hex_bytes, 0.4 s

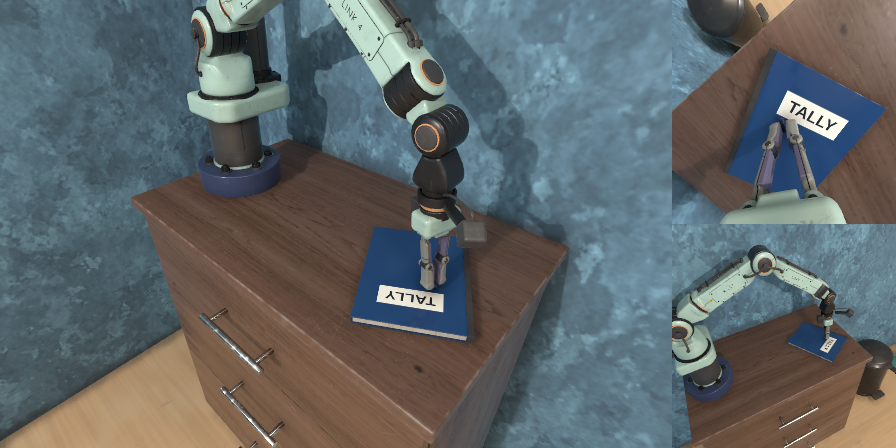R 130 358 405, 9 100 -4, -88 6 -47, 7. Camera 397, 0 56 83, 100 1 0

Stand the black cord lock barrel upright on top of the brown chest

6B996873D942572A2CF3B
